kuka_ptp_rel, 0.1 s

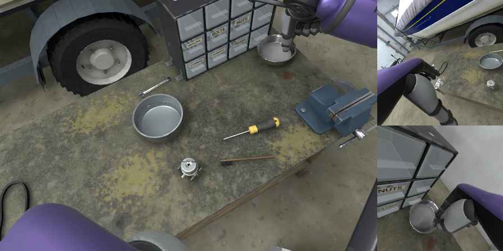R joints -3 43 18 101 6 -107 90, 478 -920 94, 0 0 -100, -27 -96 0, 0, tips 27 64 217, 28 98 219, 11 77 124, -17 71 110, -37 69 99. L joints 77 -1 -66 105 37 -117 80, 650 -128 445, 0 0 -100, -100 0 0, 168, tips 26 18 216, 37 -182 218, 7 -183 219, -22 -184 213, -49 -181 180. Torso joints 452. Camera 560 -166 771, 23 -43 -87, -95 -29 -11

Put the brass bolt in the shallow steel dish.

R: PTP_REL {A1 0.36, A2 -0.46, A3 -0.52, A4 -1.15, A5 -0.57, A6 0.74, A7 0.44}
L: PTP_REL {A1 0.00, A2 -0.03, A3 -0.02, A4 -0.09, A5 -0.01, A6 0.04, A7 -0.03}
